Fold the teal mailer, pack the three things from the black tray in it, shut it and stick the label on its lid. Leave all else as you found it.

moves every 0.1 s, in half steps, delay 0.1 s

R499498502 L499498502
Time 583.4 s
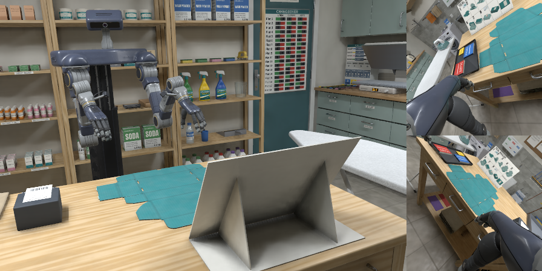C514 R383585610500600500571500429096t515488623i521606624m504606625r487607622l472604602e349600661 L482586637500600500429500571096t515512623i521394624m504394625r487393622l472396602e440589706

R499504502e502506499 L499504502
R499518502e500520500 L499518502e500520500
R501534502e499534498 L501534502e500534500
R500538500e503540497 L501538502e501540498
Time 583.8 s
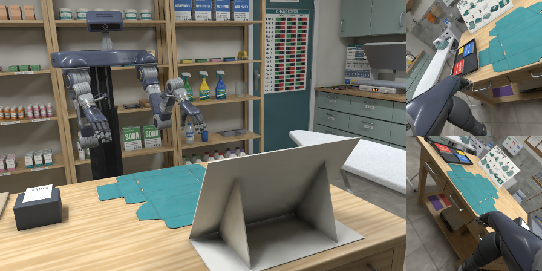C514 R383588610500600500571500429096t515488623i521606624m504606625r487607622l472604602e348602661 L482589637500600500429500571096t515512623i521394624m504394625r487393622l472396602e440591706

R498532501e503536497 L498532501e501534498
R499518502e501522498 L498518501e501520498
L499504502
hold
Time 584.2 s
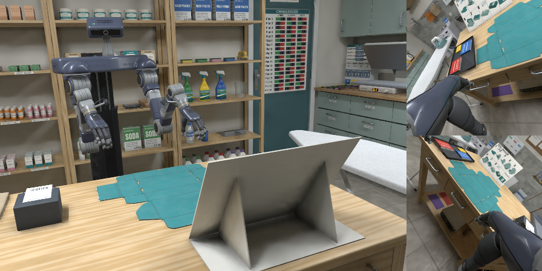C514 R383594610500600500571500429096t515488623i521606624m504606625r487607622l472604602e349609661 L482595637500600500429500571096t515512623i521394624m504394625r487393622l472396602e440598706

hold
hold
hold
Lt500501499i500498499
Lt500508497i500491496m500495498r500498499
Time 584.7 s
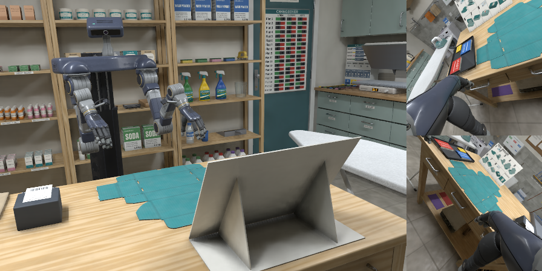C514 R383594610500600500571500429096t515488623i521606624m504606625r487607622l472604602e349609661 L482595637500600500429500571096t515512623i521394624m504394625r487393622l472396602e440598706

Lt499515492i500484491m500490494r500492495l499495497
Lt501520487i500478485m500481487r500485490l499489492
Lt502518486m500481486r500483488l498482484
Lt500511490i500489489l499486487
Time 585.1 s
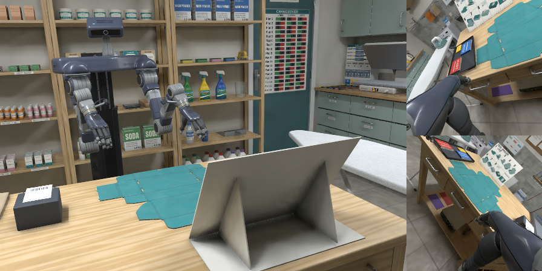C514 R383594610500600500571500429096t515488623i521606624m504606625r487607622l472604602e349609661 L482595637500600500429500571096t515528614i521378615m504380617r487383615l471388597e440598706

Lt499506494m500493494r500492494
Lr500494495l499496495
Lt500500499l499497496
B503499495
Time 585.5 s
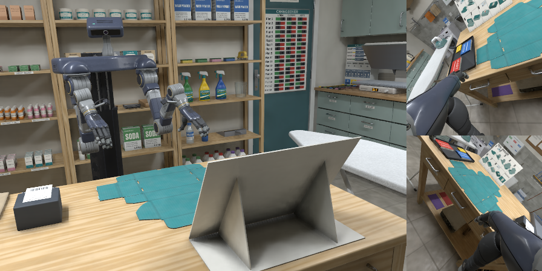C514 R383594610500600500571500429096t515488623i521606624m504606625r487607622l472604602e349609661 L482595637500600500429500571096t515536607i521370607m504370608r487371606l470377586e440598706

Lr500499499 B511496483
B521491467
B530487452
B537483441
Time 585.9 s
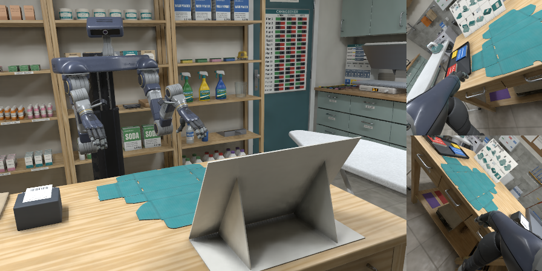C514 R378594604500600500566500424096t515488623i521606624m504606625r487607622l472604602e348609657 L479595624500600500434500575096t515537606i521370607m504370608r487369605l470376585e441598698

B541481435
B541481433
B539482435
B535484442
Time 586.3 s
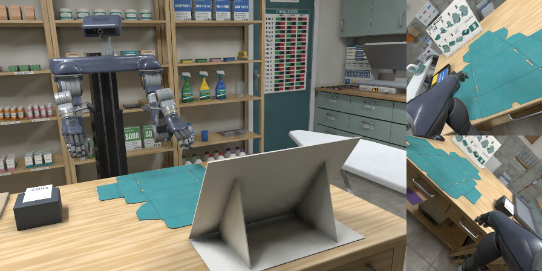C514 R362594584500600500549501413096t515488623i521606624m504606625r487607622l472604602e343609644 L464596584500600500451500587096t515537606i521370607m504370608r487369605l470376585e442598666

B529487453
B520491467
B510496484
hold
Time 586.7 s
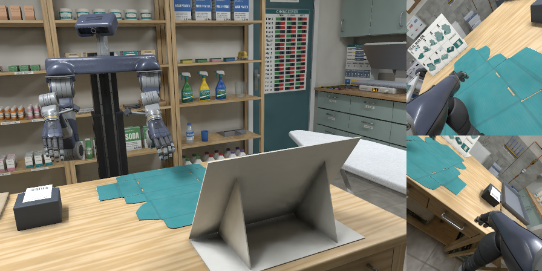C514 R349595574500600501538501407096t515488623i521606624m504606625r487607622l472604602e337609635 L450596560500600501462499593096t515537606i521370607m504370608r487369605l470376585e439598642

hold
hold
hold
hold
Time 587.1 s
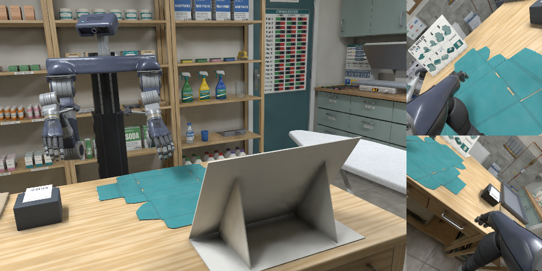C514 R349594575500600500538500407096t515488623i521606624m504606625r487607622l472604602e337609635 L451595562500600500462500593096t515537606i521370607m504370608r487369605l470376585e439598641

hold
hold
hold
hold
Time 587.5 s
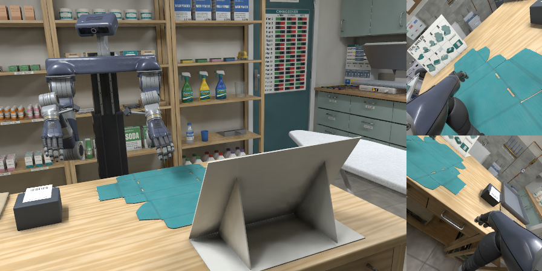C514 R349594574500600500538500407096t515488623i521606624m504606625r487607622l472604602e337609635 L451595561500600500462500593096t515537606i521370607m504370608r487369605l470376585e439598641

R534498472503500503500 L531496500504500499500t500498502i500503502m500502502r500502501l501502503
R568496444504500505500 L561494496508500498500t500491508i500511509m500510509r500510508l502510510
R586494437504500507500 L576494496508500500500t500488510i500513510m500512510r500511510l502511511
R587496441504500507500 L576494498508502500500i500512509m500513509r500511509l501510509
